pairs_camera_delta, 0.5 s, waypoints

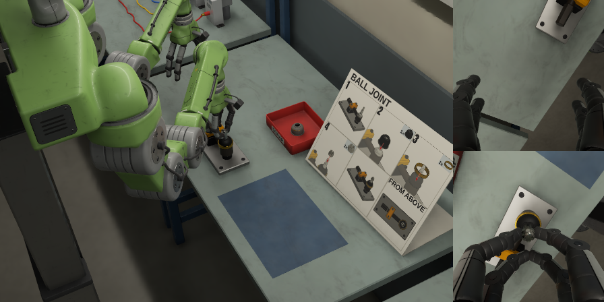R -21 -60 1787, 8 74 66, -54 59 -59, 10, tips 18 -13 145, 18 13 146, -18 5 145, -18 -4 146. L -115 -271 1926, 8 74 67, -64 56 -54, 126, tips 18 74 146, 18 -74 146, -18 -74 147, -18 74 147. Base. Camera 1260, -8 -74 -67

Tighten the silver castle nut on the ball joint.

R: position x=+5 y=-3 z=+5 rotation rx=+1.9 ry=+16.7 rz=+14.9 grip=-10 thumb thumb_x=+0 thumb_y=+23 thumb_z=-12 index index_x=+0 index_y=-35 index_z=-21 middle middle_x=+0 middle_y=-34 middle_z=-24 ring ring_x=+0 ring_y=+36 ring_z=-25 | L: position x=+0 y=+0 z=+1 thumb thumb_x=+0 thumb_y=+0 thumb_z=+0 index index_x=+0 index_y=+0 index_z=+0 middle middle_x=+0 middle_y=+1 middle_z=+0 ring ring_x=+0 ring_y=+0 ring_z=+0 | base forward=+0 left=+0 turn_left=+0.0
